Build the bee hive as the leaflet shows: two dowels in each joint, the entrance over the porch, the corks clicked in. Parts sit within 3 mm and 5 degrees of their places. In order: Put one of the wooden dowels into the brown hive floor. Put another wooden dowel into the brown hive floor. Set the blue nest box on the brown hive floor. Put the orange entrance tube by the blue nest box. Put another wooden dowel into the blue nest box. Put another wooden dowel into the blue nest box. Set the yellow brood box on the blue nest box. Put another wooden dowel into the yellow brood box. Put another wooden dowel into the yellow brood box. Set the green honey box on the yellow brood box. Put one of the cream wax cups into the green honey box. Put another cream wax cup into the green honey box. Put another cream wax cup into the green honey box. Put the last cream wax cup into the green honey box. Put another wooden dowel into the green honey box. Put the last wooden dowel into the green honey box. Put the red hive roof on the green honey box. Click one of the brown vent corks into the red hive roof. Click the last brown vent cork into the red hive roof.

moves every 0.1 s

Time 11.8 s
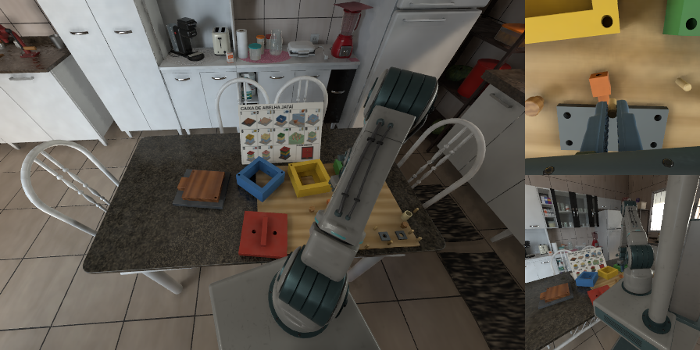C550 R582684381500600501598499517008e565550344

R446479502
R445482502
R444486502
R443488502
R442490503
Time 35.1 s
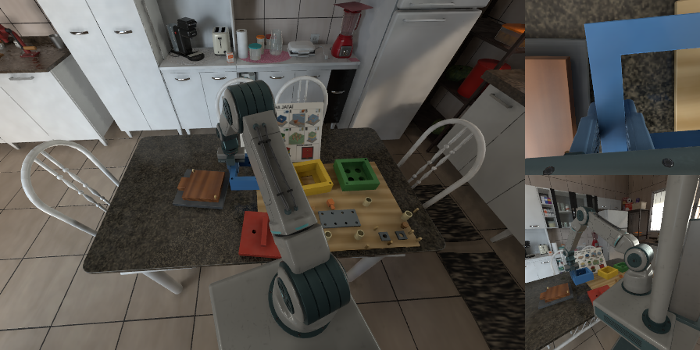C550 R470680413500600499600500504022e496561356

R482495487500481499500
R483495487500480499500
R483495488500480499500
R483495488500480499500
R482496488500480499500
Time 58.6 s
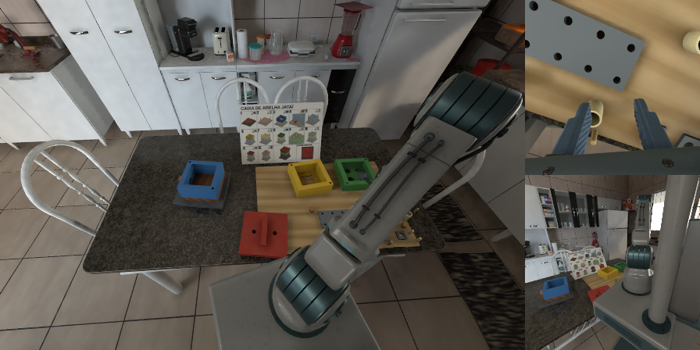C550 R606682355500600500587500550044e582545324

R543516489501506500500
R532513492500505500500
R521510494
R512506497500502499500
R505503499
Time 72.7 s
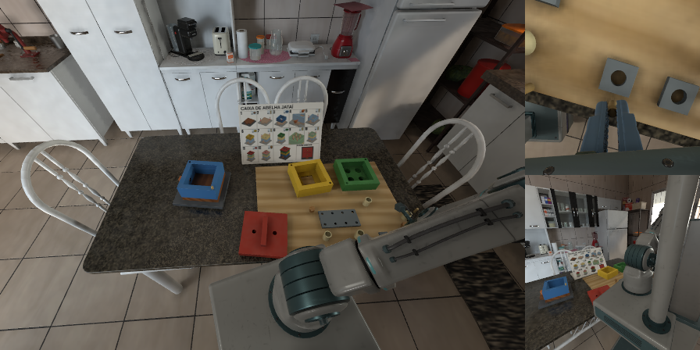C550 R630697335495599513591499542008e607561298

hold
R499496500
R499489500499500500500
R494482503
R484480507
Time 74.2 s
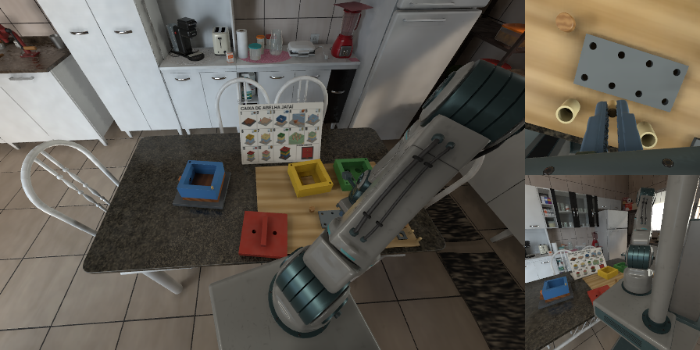C550 R579677357495599513591499542008e576538319

R446491522
R447491523
R447492523
R447491523
R446492522
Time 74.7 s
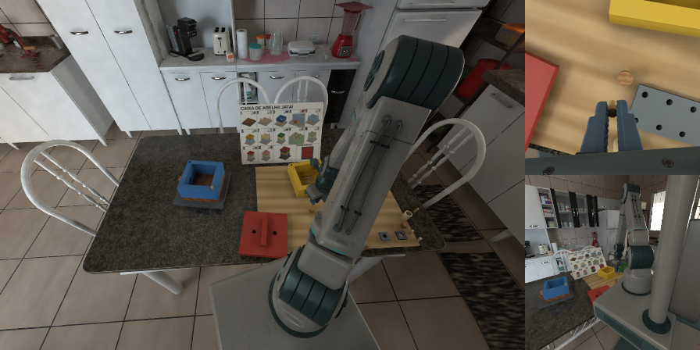C550 R552673369495599513591499542008e555534330

R446492522
R446493523
R447493523
R446494523
R446494523500501500500
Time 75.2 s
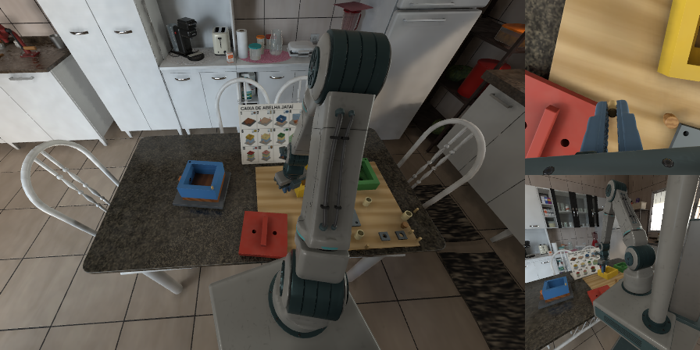C550 R525670381494599513591500542008e534532335

R446494523
R446494523
R447494523
R446494523
R446495523
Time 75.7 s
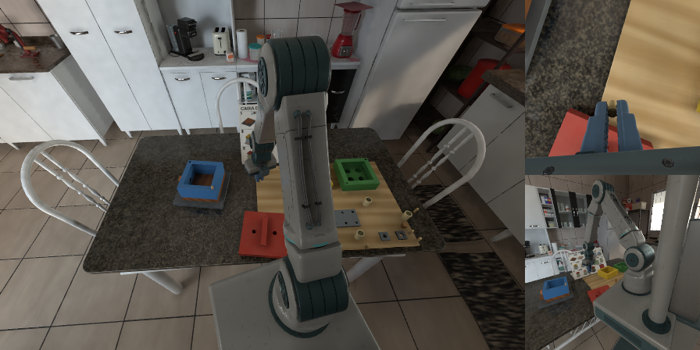C550 R498666392494599512591500542008e515535338

R446495523
R446496523
R446496523
R446496523
R445496523
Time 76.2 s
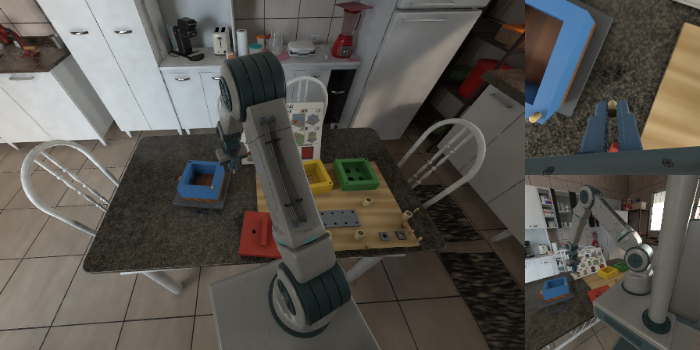C550 R470664404494599512591500542008e499542341

R445497523501500501500
R446497523
R446498524
R446498524
R445500523
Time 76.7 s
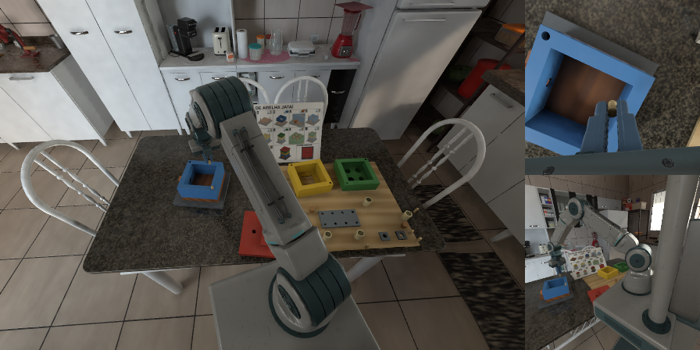C550 R443663416494599512591501542008e485555345

R445500523
R449502521
R455504519
R465506515
R477507510
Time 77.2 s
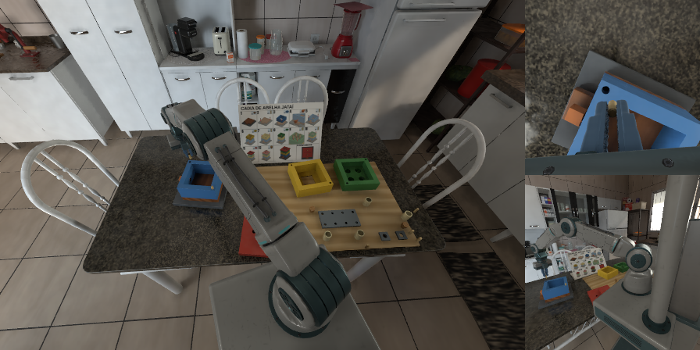C550 R421664426494599512591501542008e473575351

R488506505
hold
hold
hold
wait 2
R501500501
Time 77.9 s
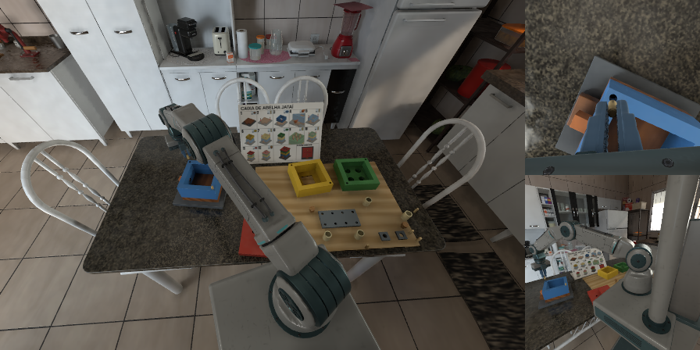C550 R419666427493599513591501542008e471579351

hold
hold
hold
R500506500
R499512500
R499515500
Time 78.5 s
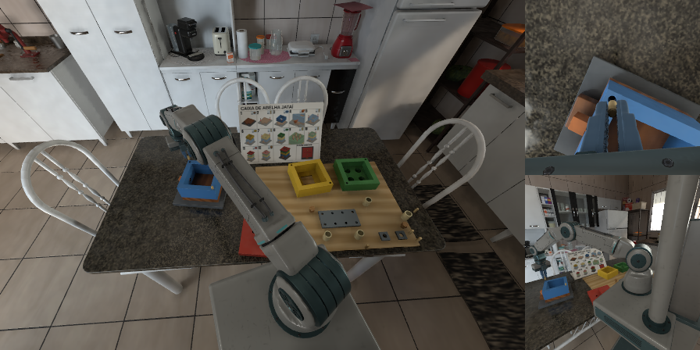C550 R419668427493599513591501542008e471581352

R500512500
R501508500
R501507500
R500507500
R500509500
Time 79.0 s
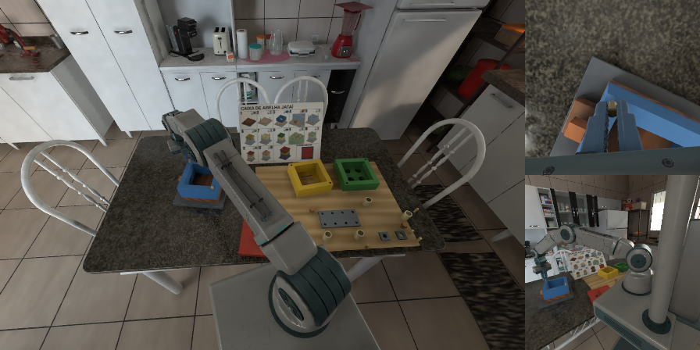C550 R419673427493599513591501542008e470583353

R500508500
R500507500
hold
R500502500
R500502500500500499500
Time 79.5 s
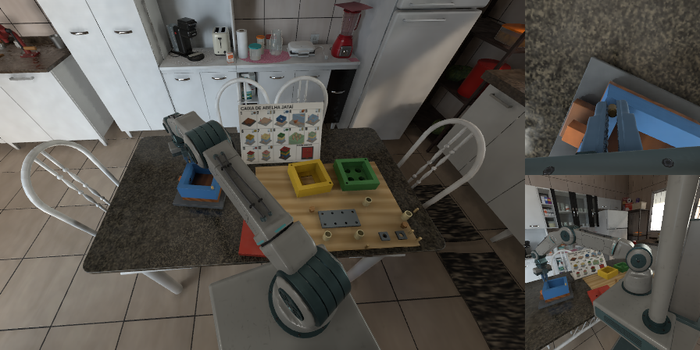C550 R419675427493599513591501542008e470585353

hold
hold
R500502500500500500536
hold
hold
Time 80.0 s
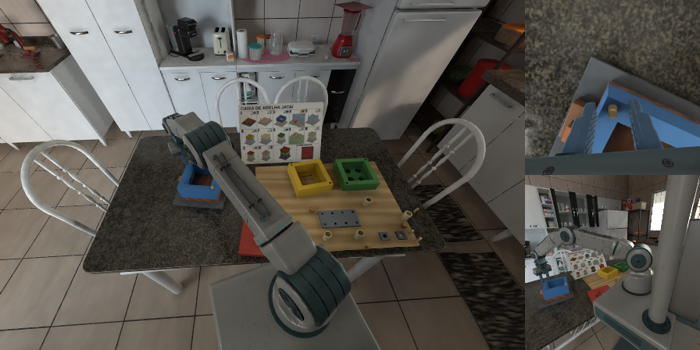C550 R419676427494599513591500541045e470586353

hold
R501495500
R501487501
R505482500
R512482499
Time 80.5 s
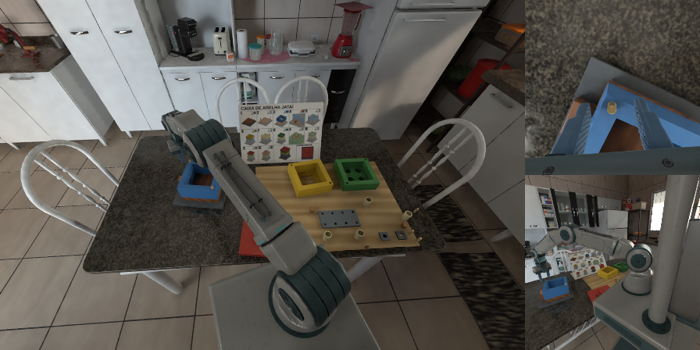C550 R420672427494599513591500542044e471583352

R524487498500501500500
R537491497499502500500
R548494495498502500500
R554495494498503499500
R556496494498503499500
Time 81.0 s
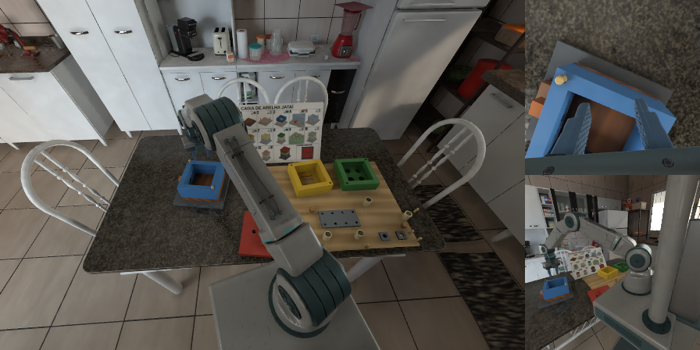C550 R438667425495599512592500539044e480567352

R556497494498503499500
R557498494498503499500
R557499494498503499500
R557500494498503499500
R557501494498503499500
